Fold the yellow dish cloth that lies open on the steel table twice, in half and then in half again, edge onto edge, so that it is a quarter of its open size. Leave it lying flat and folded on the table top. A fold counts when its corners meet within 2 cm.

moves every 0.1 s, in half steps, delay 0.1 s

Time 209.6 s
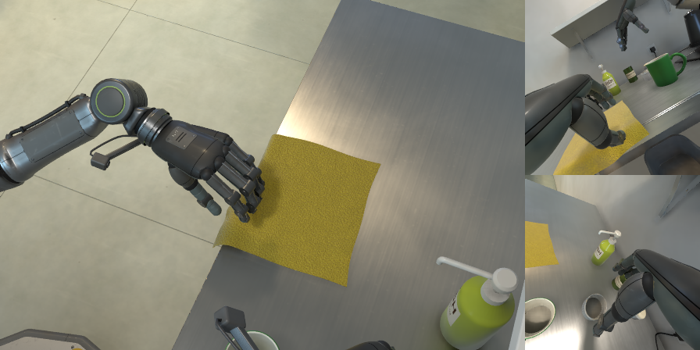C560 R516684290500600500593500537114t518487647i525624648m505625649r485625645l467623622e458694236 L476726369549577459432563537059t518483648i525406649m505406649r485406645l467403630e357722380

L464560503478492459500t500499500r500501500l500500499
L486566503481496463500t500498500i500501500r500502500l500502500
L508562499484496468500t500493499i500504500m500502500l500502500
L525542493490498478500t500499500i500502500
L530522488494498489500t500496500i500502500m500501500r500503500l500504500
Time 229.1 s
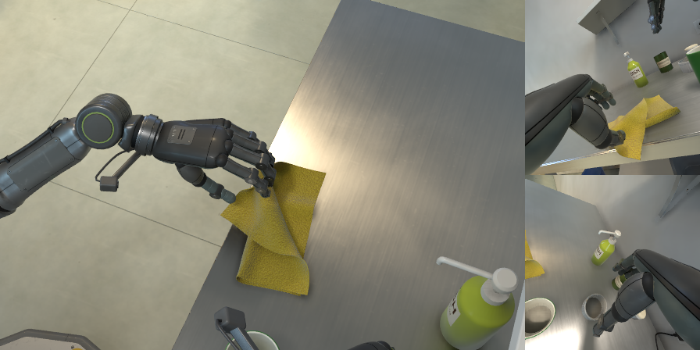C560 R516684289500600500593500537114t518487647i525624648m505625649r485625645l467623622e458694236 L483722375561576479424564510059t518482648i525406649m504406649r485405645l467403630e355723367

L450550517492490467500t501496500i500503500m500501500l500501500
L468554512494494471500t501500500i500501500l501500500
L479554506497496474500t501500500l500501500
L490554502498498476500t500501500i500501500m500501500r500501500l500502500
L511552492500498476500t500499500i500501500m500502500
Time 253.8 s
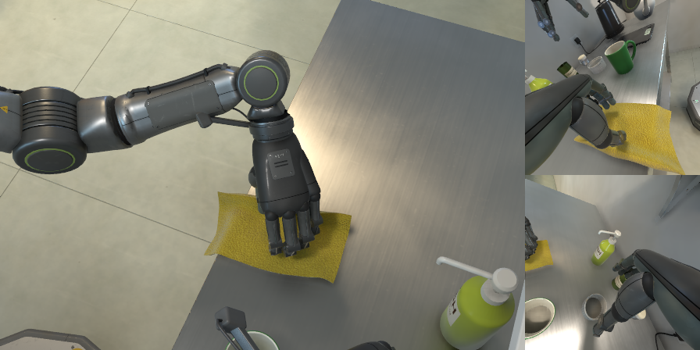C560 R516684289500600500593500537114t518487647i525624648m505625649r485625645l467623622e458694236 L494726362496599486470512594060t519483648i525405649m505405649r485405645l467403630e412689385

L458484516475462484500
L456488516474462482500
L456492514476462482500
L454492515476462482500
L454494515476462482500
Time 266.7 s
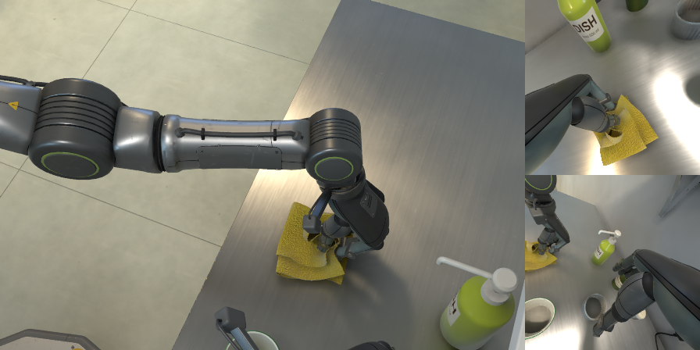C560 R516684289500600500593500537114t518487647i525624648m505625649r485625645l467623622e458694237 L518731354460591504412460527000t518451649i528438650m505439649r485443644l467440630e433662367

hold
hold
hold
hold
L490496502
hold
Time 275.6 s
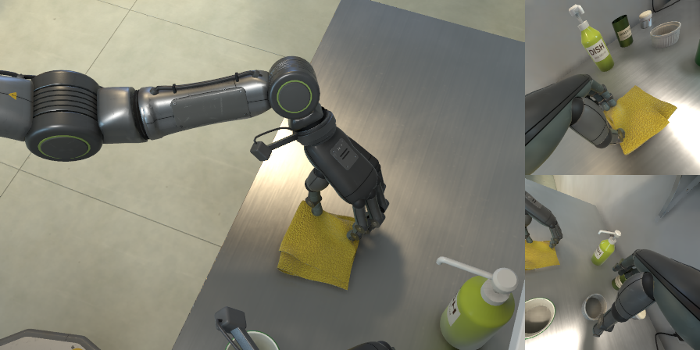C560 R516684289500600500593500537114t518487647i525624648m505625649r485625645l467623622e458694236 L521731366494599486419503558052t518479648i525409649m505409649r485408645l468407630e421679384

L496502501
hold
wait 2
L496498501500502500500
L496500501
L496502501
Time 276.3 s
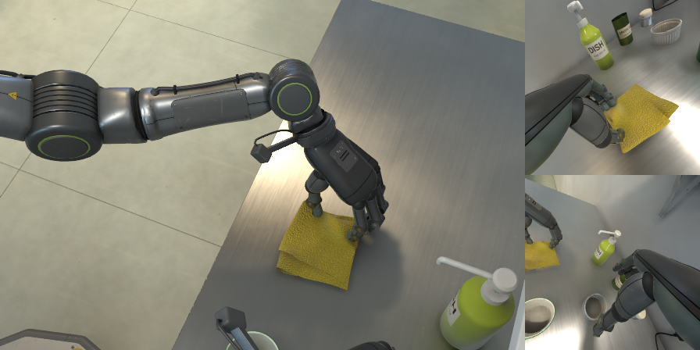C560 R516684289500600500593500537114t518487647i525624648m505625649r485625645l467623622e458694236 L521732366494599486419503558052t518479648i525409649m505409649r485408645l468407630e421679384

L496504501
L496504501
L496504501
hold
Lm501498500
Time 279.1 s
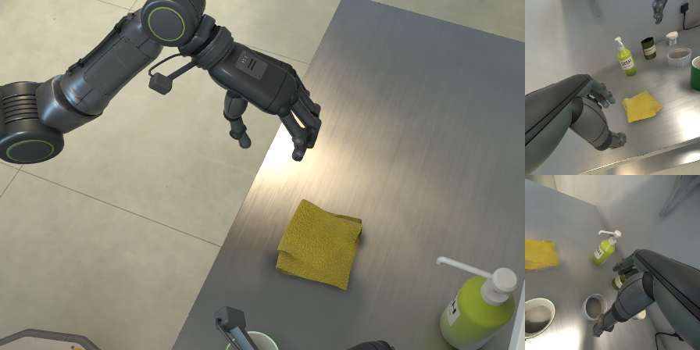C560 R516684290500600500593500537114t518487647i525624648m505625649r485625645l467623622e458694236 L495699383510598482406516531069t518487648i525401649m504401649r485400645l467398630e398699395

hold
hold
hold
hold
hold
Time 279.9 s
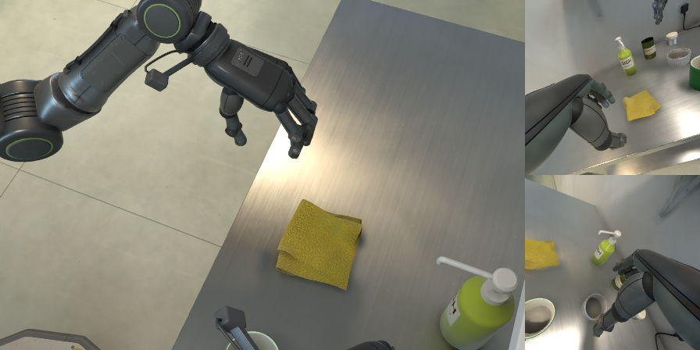C560 R516684290500600500593500537114t518487647i525624648m505625649r485625645l467623622e458694236 L494698383510598481406515530070t518488648i525400649m504400649r485400645l467398630e398699396

done
